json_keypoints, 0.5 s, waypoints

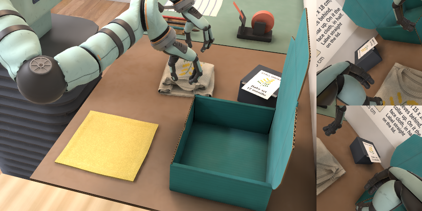R 514 -100 113, -1 0 -100, 99 17 -1, 27, tips 13 19 104, 18 59 105, 3 59 105. L 513 73 112, 0 -3 -100, -98 18 -1, 28, tips 12 -19 105, 18 -60 106, 4 -60 105. Base. Camera 668 -851 642, -22 74 -63, 96 28 0
{"right": {"points": [514.8, -99.5, 232.6, 490.9, -103.7, 112.7, 537.6, -95.5, 112.5], "thumb": [12.8, 19.2, 104.5], "index": [17.8, 59.1, 105.1], "middle": [3.5, 59.3, 105.3]}, "left": {"points": [513.2, 76.2, 231.8, 489.7, 76.8, 111.7, 537.2, 68.3, 112.1], "thumb": [12.4, -18.9, 104.6], "index": [17.5, -59.8, 105.7], "middle": [3.5, -59.8, 105.5]}, "base": [0.0, 0.0, 0.000]}

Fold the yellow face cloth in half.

{"right": {"points": [514.0, -102.3, 232.1, 490.4, -106.0, 112.2, 536.5, -97.9, 112.0], "thumb": [12.9, 19.1, 104.4], "index": [17.8, 59.8, 104.9]}, "left": {"points": [512.3, 72.8, 232.6, 488.8, 73.7, 112.4, 536.5, 65.2, 112.8], "thumb": [12.5, -18.7, 104.6], "index": [17.5, -59.9, 105.7], "middle": [3.6, -59.8, 105.4]}, "base": [-31.6, -128.7, 0.000]}
